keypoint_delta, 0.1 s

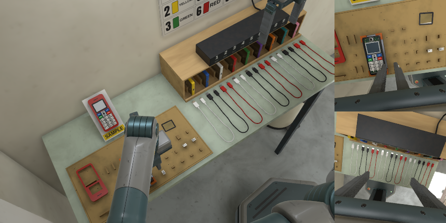R 304 629 679, 0 100 0, 80 0 60, 128. L -104 852 318, -1 100 0, 85 0 53, 22. Base. Camera 904, -6 85 53, 100 7 0

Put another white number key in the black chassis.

R501500500499500501499500501 L560498553500500500500500500 B500500500
